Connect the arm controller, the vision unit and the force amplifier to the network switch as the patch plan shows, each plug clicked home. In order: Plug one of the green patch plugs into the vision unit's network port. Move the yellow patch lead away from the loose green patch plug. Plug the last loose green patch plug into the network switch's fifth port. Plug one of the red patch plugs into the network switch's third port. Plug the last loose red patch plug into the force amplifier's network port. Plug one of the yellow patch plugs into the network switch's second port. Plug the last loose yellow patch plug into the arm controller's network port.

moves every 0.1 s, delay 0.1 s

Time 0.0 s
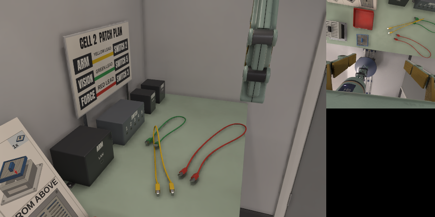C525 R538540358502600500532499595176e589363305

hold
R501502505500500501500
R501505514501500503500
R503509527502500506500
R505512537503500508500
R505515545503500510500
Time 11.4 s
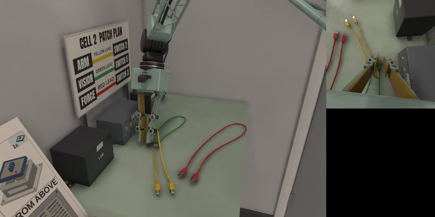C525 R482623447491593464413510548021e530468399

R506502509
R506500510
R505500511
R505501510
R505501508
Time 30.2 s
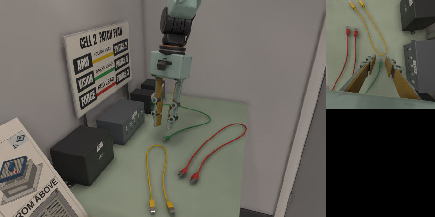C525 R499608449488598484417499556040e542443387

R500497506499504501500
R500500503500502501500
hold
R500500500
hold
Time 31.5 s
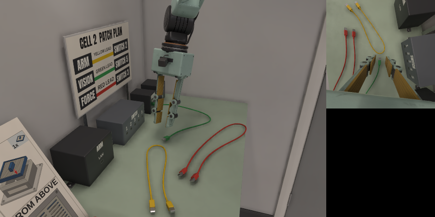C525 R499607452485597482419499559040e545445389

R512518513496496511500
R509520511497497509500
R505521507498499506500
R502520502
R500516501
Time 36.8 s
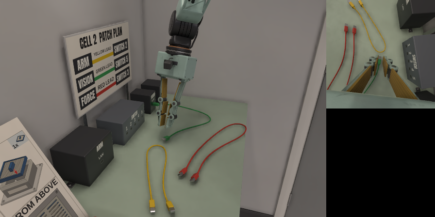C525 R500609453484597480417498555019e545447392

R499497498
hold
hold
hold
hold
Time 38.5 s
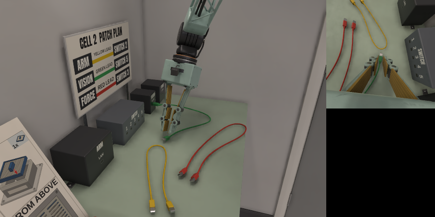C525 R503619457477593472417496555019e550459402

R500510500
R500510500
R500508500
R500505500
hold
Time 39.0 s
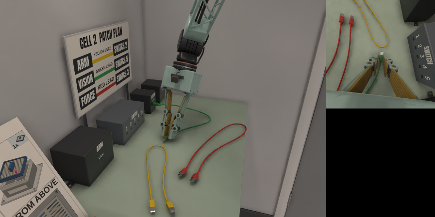C525 R504625457477593472417496555019e549462404

hold
hold
R500500500500500500493
hold
hold
hold
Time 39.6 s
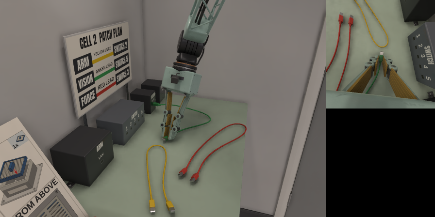C525 R504625457477593473417496555014e549462404

R500500500501500499500
R499500499503500497500
R499501499506500495500
R498502498508500492500
R498502497508500492500
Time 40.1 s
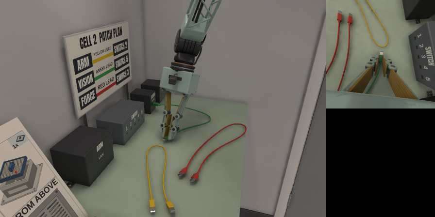C525 R503625457481596478417496555014e547460402

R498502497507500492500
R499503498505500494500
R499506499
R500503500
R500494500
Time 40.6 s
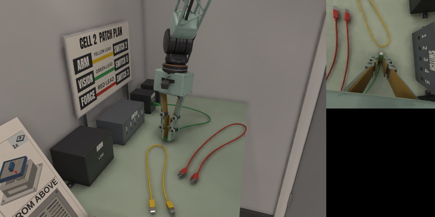C525 R503626456491599488417499555014e541455396

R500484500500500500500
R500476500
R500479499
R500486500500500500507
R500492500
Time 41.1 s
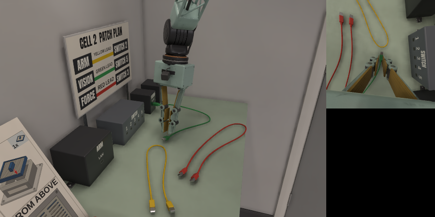C525 R503618456491599488417499555015e542450392

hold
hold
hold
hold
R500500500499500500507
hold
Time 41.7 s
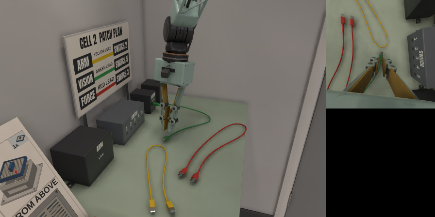C525 R503616456491599488417499555012e543449392

hold
hold
R499499500
R497493496499500501500
R495486491498500501500
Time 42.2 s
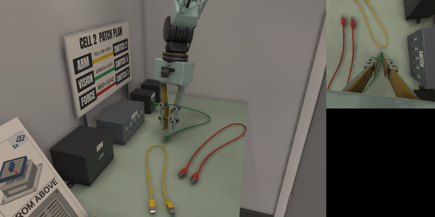C525 R503616456491599487417500555019e543449392

R493481489497500502500
R492481489496500502500
R494486492497500502500
R496492494497500501500
R498497497498500501500
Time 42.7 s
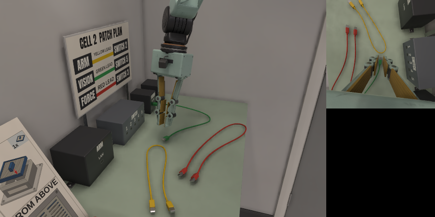C525 R499608451488598483417499555019e543444388

hold
hold
hold
hold
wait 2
R503505504498499502500
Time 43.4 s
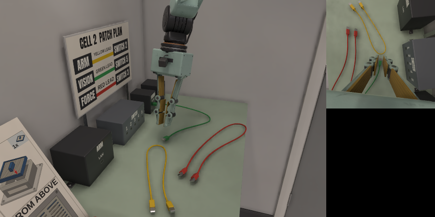C525 R499607451487597482417499555019e544444388

R507510509497499505500
R510516515495499507500
R510518516494499509500
R507521513495499507500
R505521507497500505500
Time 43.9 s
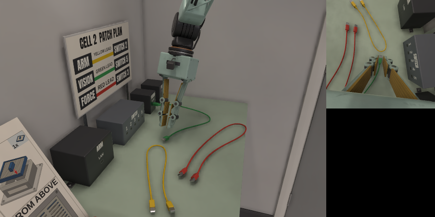C525 R502611455481595476416497554019e548452397

R501517502
R501515501
R500512500
R500510500
R500510501
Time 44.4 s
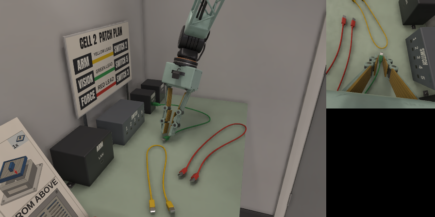C525 R503622458476593472416494554019e550460403

R499508500
R499505500
hold
hold
hold
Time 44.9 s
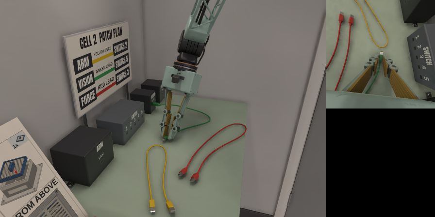C525 R503625458476593473416494554019e549462404

R500500500500500500493
hold
hold
hold
R500500500501500498500
R500501499503500496500
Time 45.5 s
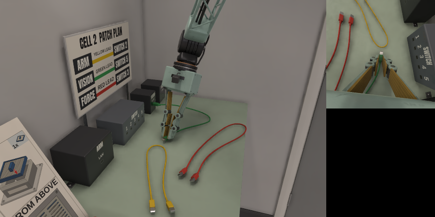C525 R503625458476593473416494554014e549462404

R498502498506500494500
R498502497508500492500
R498503497508500491500
R498503498507500492500
R498504499504500494500
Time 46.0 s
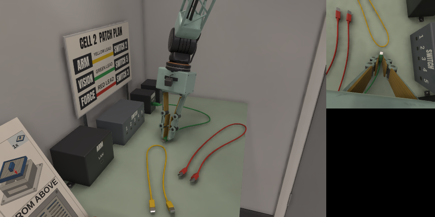C525 R503625457487598484416498554014e544457398

R498506499502500497500
R499503500
R499494499
R500483500
R500475500
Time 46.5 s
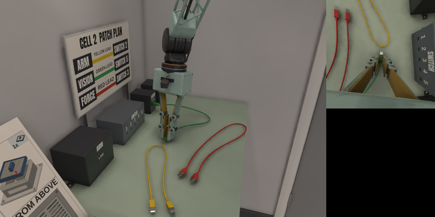C525 R502624457491599487416499554014e541455395

R499478500
R499486500
R499493500
R500497500
hold
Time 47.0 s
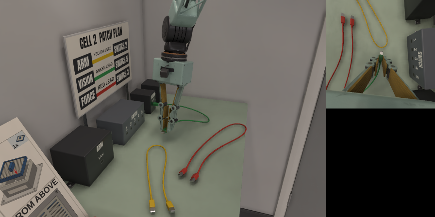C525 R502616457491599488416499554014e542449392

R500500500
hold
hold
hold
R499500501500503500493
R499499503500506500493
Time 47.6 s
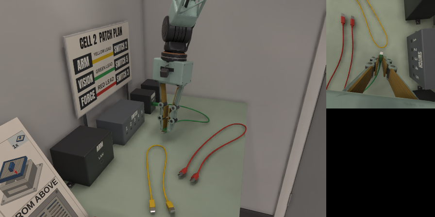C525 R502616457491599487416499554014e542449392

R498498506500510500493
R498498509500513500500
R497498510500516500500
R496498510500517500500
R496497511501518501500
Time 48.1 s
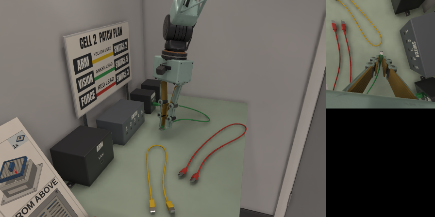C525 R501615460489599489428500569013e543450393

R497497512501518501500
R498497512501518500500
R497497511500517500500
R496497511500518500500
R497497511501518500500
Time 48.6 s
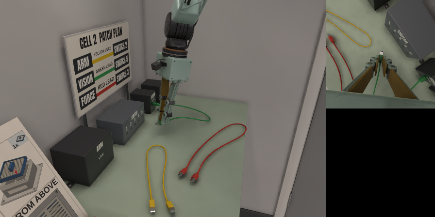C525 R499613466486599493457500590013e544450393

R497497510501518500500
R498497510501517500500
R497497511501517500500
R496497511500518500500
R496497511500518500500
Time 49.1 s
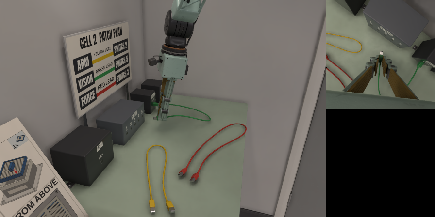C525 R497612472485599499488500599013e544449393

R496497511501518500500
R496497511501518500500
R495497511501517500500
R494501511501516500500
R492506510501514500500
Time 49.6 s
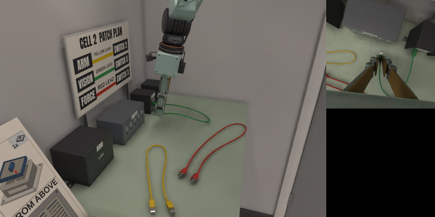C525 R495611478485599503521500598013e543450393

R489513508501509500500
R488516506501504500500
R490514504
R495510502
R498504501
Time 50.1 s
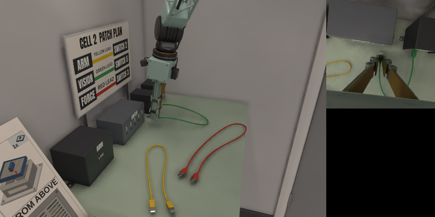C525 R490617481486599505532499595013e539455395

R500501501500500501500
hold
hold
R500500500500501500500
hold
